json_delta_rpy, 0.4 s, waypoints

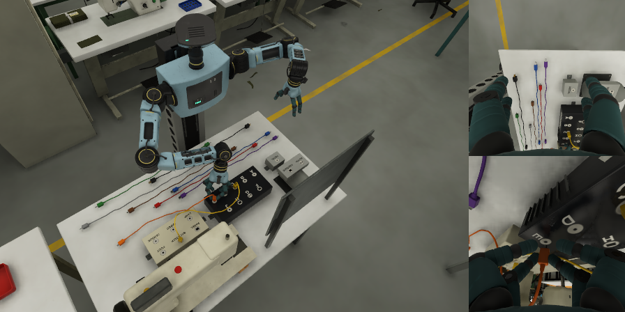R 492 -207 97, 32 -39 -87, 67 74 -8, 21, tips 19 -19 109, 19 19 109, -19 8 128, -19 -19 132. L 372 309 276, 0 0 -100, 100 0 0, 112, tips 19 66 131, 19 -66 131, -19 -66 131, -19 66 131. Base. Camera 969 -558 1306, -41 38 -83, 61 79 6

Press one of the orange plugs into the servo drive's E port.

{"right": {"position": {"x": 0.7, "y": 0.1, "z": -3.0}, "rotation": {"roll": -1.9, "pitch": 0.4, "yaw": 0.1}, "thumb": {"thumb_x": 0.0, "thumb_y": -0.1, "thumb_z": 0.1}, "index": {"index_x": 0.0, "index_y": 0.0, "index_z": 0.1}, "middle": {"middle_x": 0.0, "middle_y": -13.4, "middle_z": -7.3}, "ring": {"ring_x": 0.0, "ring_y": 15.1, "ring_z": -5.2}}, "left": {"position": {"x": -0.1, "y": 0.2, "z": -0.1}}, "base": {"forward": 0.2, "left": 0.1, "turn_left": 0.0}}
